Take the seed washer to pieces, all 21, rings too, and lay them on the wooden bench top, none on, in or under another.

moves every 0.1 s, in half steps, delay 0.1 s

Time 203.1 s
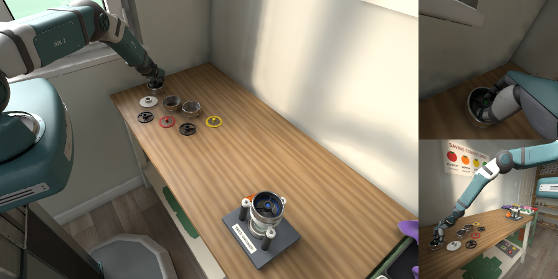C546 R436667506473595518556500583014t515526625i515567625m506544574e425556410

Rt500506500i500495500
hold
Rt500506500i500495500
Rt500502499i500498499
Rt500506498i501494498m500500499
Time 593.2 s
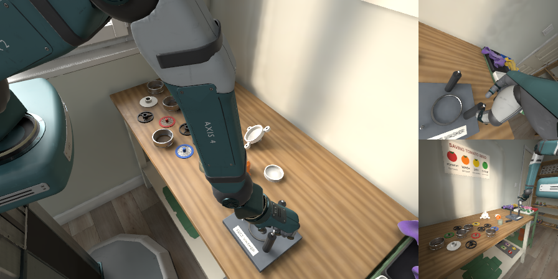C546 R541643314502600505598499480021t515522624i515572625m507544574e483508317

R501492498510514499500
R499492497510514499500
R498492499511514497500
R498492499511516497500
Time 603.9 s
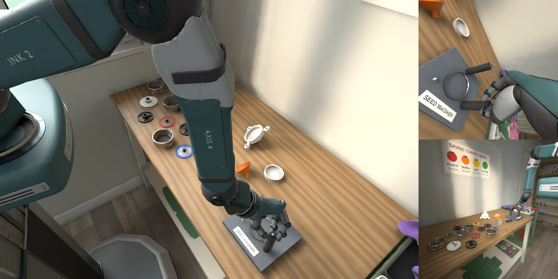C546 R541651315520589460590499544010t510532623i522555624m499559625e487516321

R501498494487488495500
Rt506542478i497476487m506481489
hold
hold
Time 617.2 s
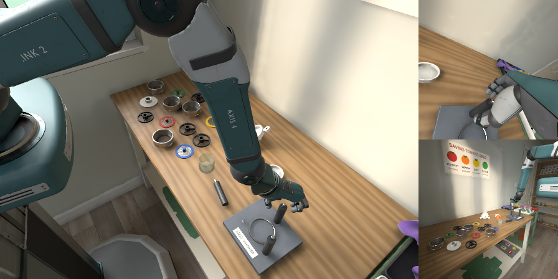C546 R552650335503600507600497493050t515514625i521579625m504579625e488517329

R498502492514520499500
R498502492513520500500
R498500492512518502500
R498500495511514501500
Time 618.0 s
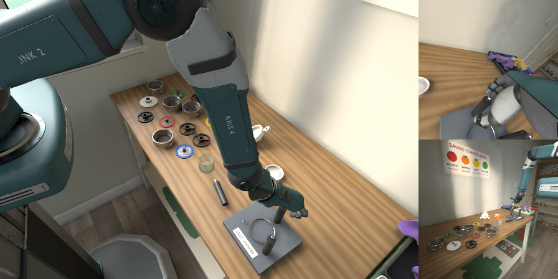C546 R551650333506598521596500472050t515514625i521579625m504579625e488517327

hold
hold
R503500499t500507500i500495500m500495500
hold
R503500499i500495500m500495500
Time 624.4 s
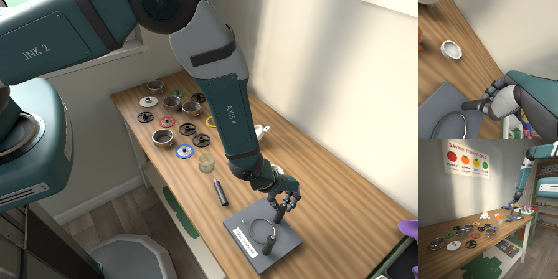C546 R552650334512596474592500540010t521536623i522561625m505561626e488517331

R498504499485480494500t492536480i498472486m500484491
R498504499484482491500
R497504496485482490500
R499504497486484492500t492536480m501483490
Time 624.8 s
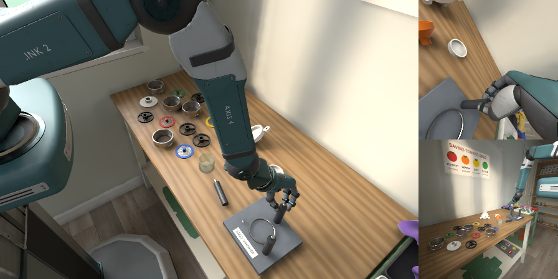C546 R551650334519592467586500550010t520536623i521560625m504561626e488517332

R500504496491490495500
hold
Ri498475488m500481490
hold
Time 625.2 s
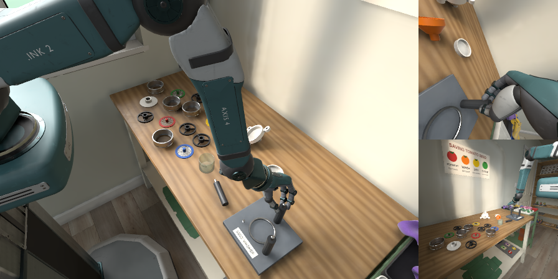C546 R551651334525590463583500556011t514534623i521558624m505563626e488518332

Rt500539479i498477489
hold
R501500498500500500500
hold
hold
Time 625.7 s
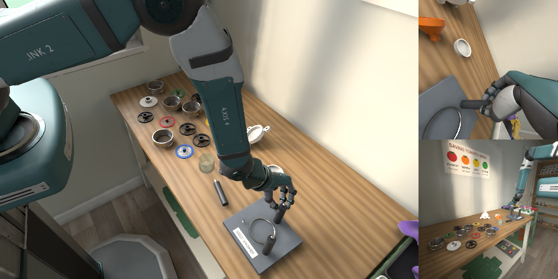C546 R551651335525590464583499556011t513534624i522557624m505563626e488518333

hold
Rt502534483i498481491m500483491
R502500496t500515495i499492497m500493497
Rt500499500i500501500m500501500
Rt500498500i500503500m500503500
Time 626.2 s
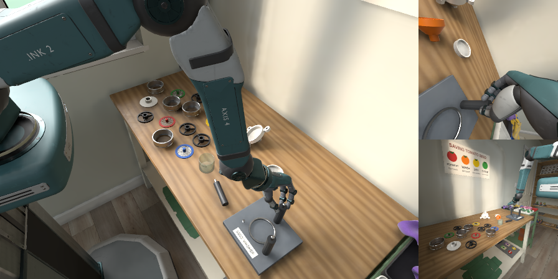C546 R551651335526590464583499556012t512532624i522557624m505563626e488518333

Rt500496500i500505501m500505500
R500500496t501486499i500517501m500514499
Rt502483500i500523501
Rt502489500i499516500m499508499
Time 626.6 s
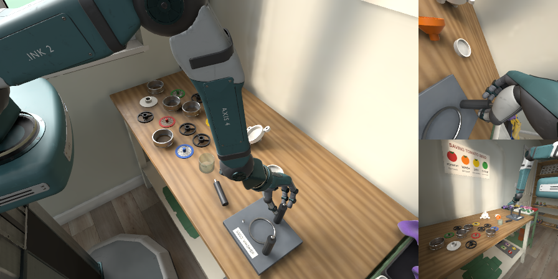C546 R551651334525590464583500556033t513523624i522569625m505573625e488518332

Ri499504500m499502500
Rt501500500
hold
hold
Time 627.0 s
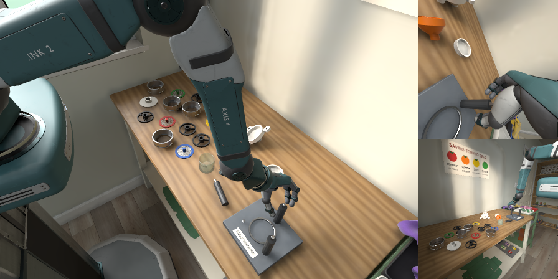C546 R551651334525590463583500557047t515515624i521577625m504577625e488518332

hold
R501496498
R503492495501504503500
R501488494504506505500
R500486500507508504500
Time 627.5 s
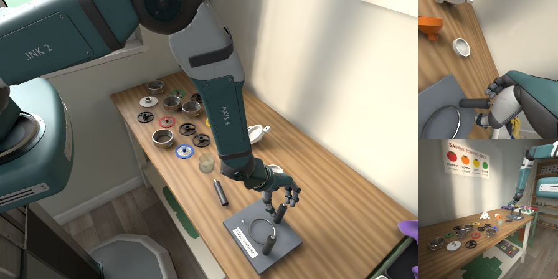C546 R551649334524590464583500555047t515516624i521577625m504577625e488517332

R499482502511512506500
R500478504512514507500
R499480502512516507500
R500484500512516507500
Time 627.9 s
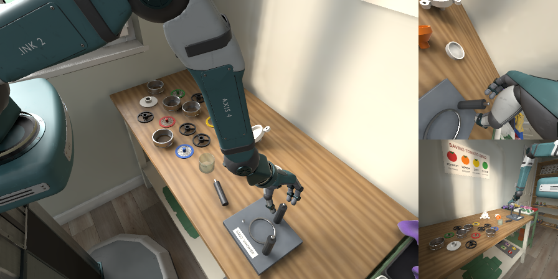C546 R551646334517593469588500548047t515516624i521577625m504577625e487514332

R504488497513518505500
R504490497513520505500
R505490496514520503500
R503488495514520503500
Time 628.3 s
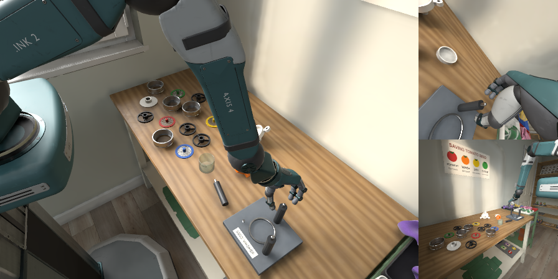C546 R551644334510597477593499536047t515516624i521577625m504577625e485511331

R502488496514520503500
R500490496513518505500
R500492496513518505500
R503490495514520503500
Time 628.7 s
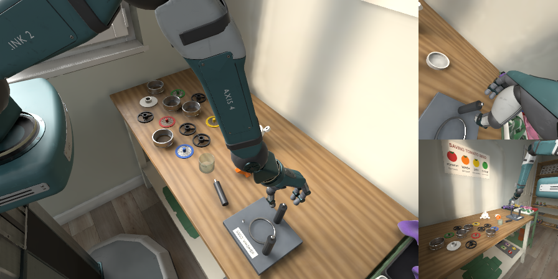C546 R551641334505599486597498523047t515516624i521577625m504577625e485509330

R502490496514520503500
R502490496514518503500
R502492496511516504500
R502494496510514503500
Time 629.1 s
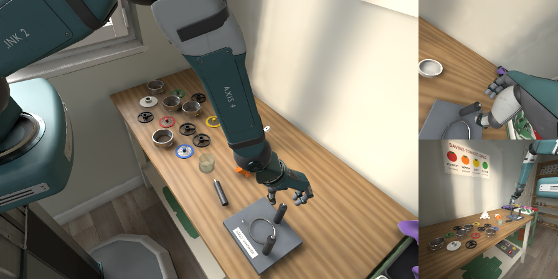C546 R552639333501600495600499509047t515516624i521577625m504577625e484508329

R502496496508510502500
R499498497506508501500
hold
hold
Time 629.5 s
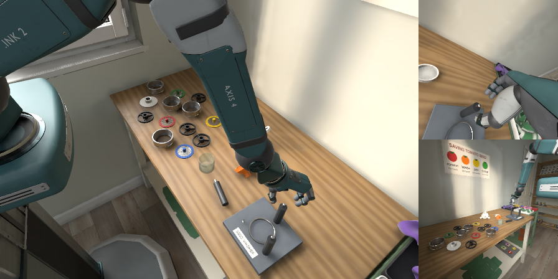C546 R552639333500600500600500501047t515516624i521577625m504577625e484507328

hold
Rt500500501i500501501
Rt500496501i499507501m500492497
Rt500486501i497516501m501475482
Rt500478500i495523499m501471466
Rt501477498i496520497m501478456
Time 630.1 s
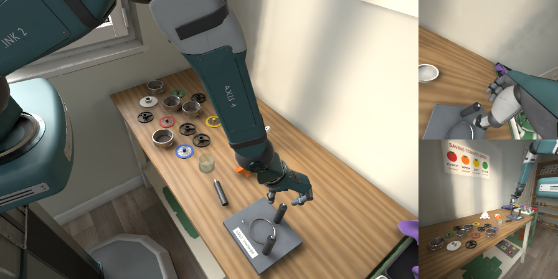C546 R552639333500600500600500501053t515507625i519590627m505559613e483507328

R500498500m501490472
Rm501497489
Rt500498499m501500495
Rm500500496
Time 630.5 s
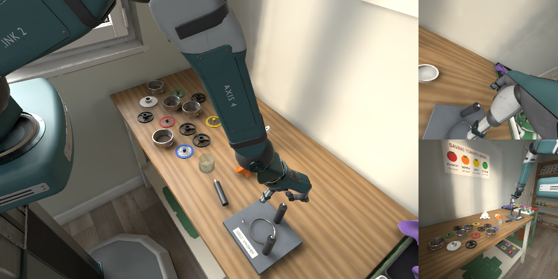C546 R552638333500600500600500502069t516488623i516602625m506543578e483507328

R500504500t499509501i499491500
R500512500t499517501i499488500
R500520500t500516501i500489500
R500528500t500513500i500490499
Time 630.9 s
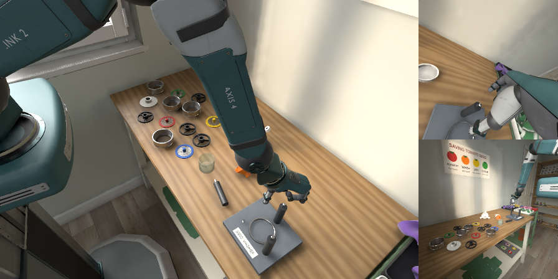C546 R552640333500600500600500502052t515500624i515591625m506543575e484508328

R500532500500500500500t500514500i500488500
R500534500t500514500i500487500
R500530500t500512500i500488500
R500524500t501500500i500498500
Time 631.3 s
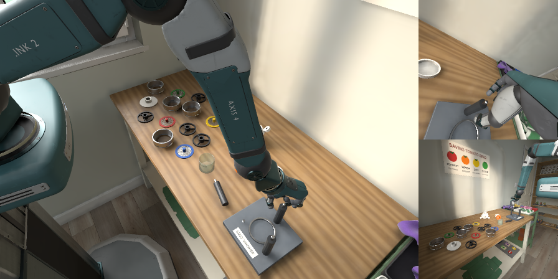C546 R552647333500600500600500502029t515517624i515577625m506543575e486513328

R500514500t500504499i500495499m500500498
R500506500t500502500i500497500m500501500
hold
Rm500500501
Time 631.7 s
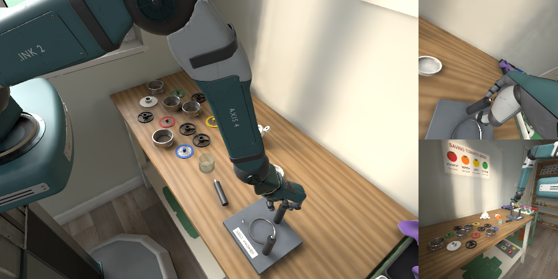C546 R552649333500600500600500502022t515521624i515572625m506544574e488516328

Rt500505499i500494499m500500499
R501500498t500501500i500499500m500499500
R503502499t500503500i500497500
R504502500t500500501i500500501m500500501
Rt500501500i500498500
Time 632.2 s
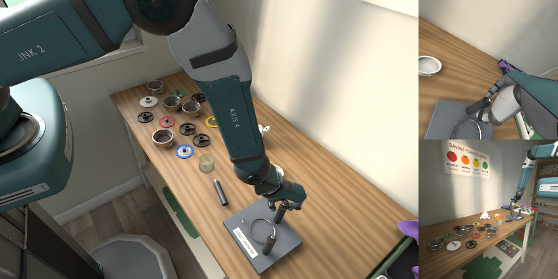C546 R552649333500600500600500501018t515523624i515570625m506543574e488516328

Rt500502500i500499500
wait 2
Rt500504500i500495500
hold
Rt500504500i500495500
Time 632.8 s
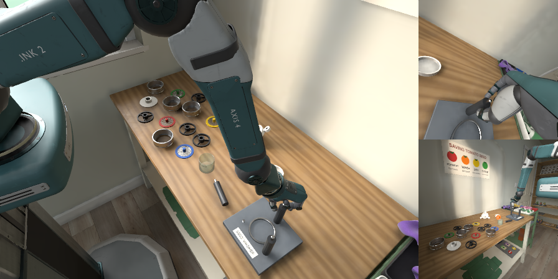C546 R552650333500600500600500502014t516526624i516568625m506543574e488516328

Rt500504500i500495500
Ri500499500
Rt499500500i500498499
Rt500504499i501494498m500500499
Rt500508497i501490497m500500497
hold
Rt500508498m500500497
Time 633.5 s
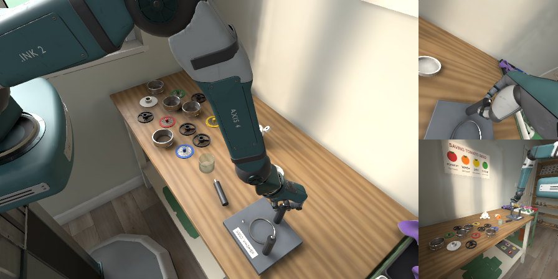C546 R552650333500600500600500502007t515531624i515562625m506544572e488516328

Rm500500497
Rm500500497
Rt501508498m500500497
hold
Rm500500497
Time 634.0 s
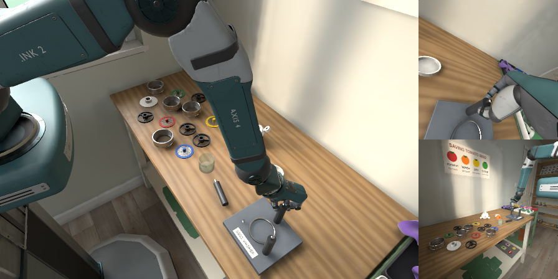C546 R552650333500600500600500502007t515531624i515562625m506544568e488516328

hold
Rm500500497
hold
Rm500501497
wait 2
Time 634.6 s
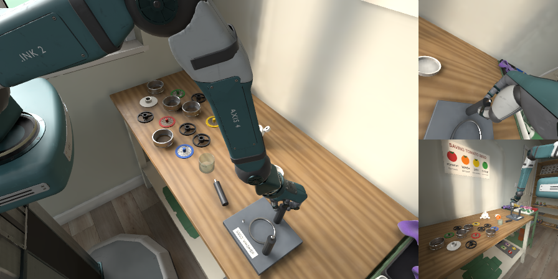C546 R552650333500600500600500502008t515531624i515562625m506544564e488516328

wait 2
Rt501506498i501494498m500500501
Rt500497500i500503500m500500502
Rt500495500i500505500m500500503
hold
Rt501498500i499502500m500500502
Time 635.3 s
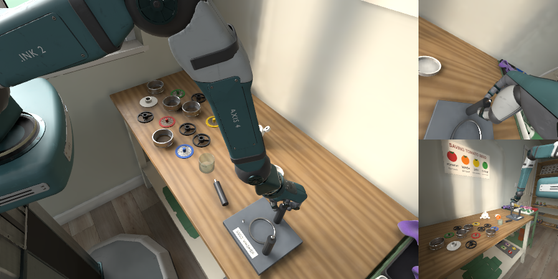C546 R552650333500600500600500502013t515527624i515566625m506545565e488516328

Rm500500502
Rt502501500i500499500
Rt501504500i501496500m500500502
Rt500509499i501490499
Rt500513498i502487498
Rt498511497i502488497m500500501
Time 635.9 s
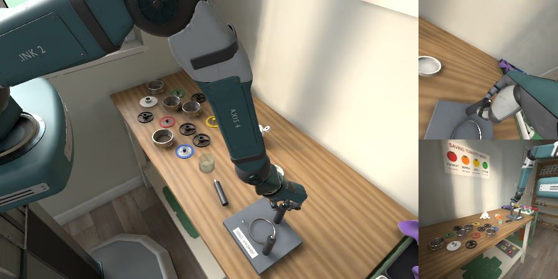C546 R552650333500600500600500502009t517530624i515564625m506545568e488516328

Rt497510498
hold
Rt496511497i503488496
Rt496512497i504488496
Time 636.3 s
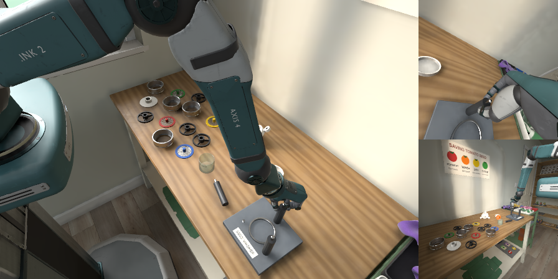C546 R552650333500600500600500501007t515531624i516562625m506544569e488516328

Rt496513497i505487496
Rt497514497i504487496m500500501
Rt498515498i502487497
Ri500487497
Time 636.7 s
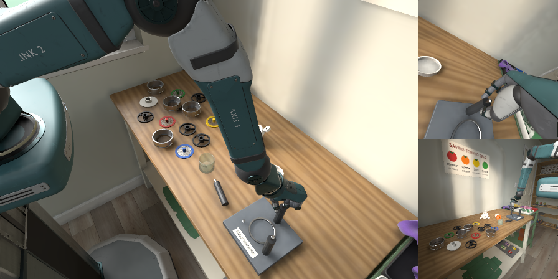C546 R552650333500600500600500501005t509533624i523561625m506544569e488516328

Rt496503500i503498500
Rt495500499i504501499
R503502499t495498499i504502499
Rt498495500i500504500
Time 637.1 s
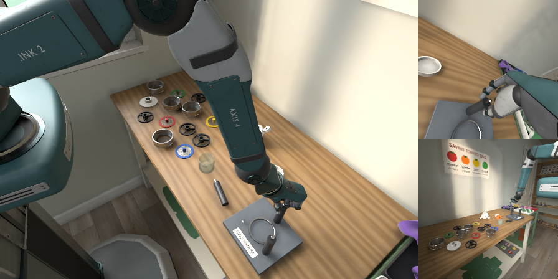C546 R552650333500600500600500502001t503536624i528558625m506545570e488516328

Rt506493500i494507500
Rt513493500i488507500
Rt514495500i487505500
Rt510499500i492500500
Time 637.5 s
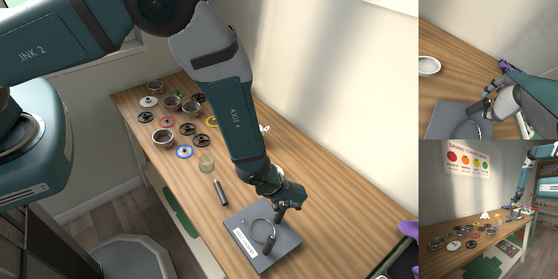C546 R552650333500600500600500501011t507529624i523565625m506545570e488516328

Rt504506499i497493499
Rt502512498i501487498
Rt501513497i502487497
Rt498511497
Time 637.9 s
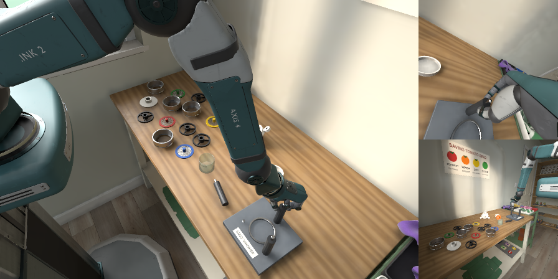C546 R552650333500600500600500502008t516530624i515563625m507545570e488516328

Rt497511497
Rt496511497i503489497
Rt496512497i504488496
Rt496513497i504488496
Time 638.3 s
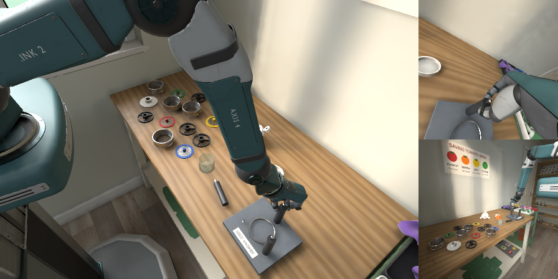C546 R552650333500600500600500502007t514531624i517562625m507545570e488516328

Rt497514498i504487497
Rt498515498
Ri501487497
Rt501514497
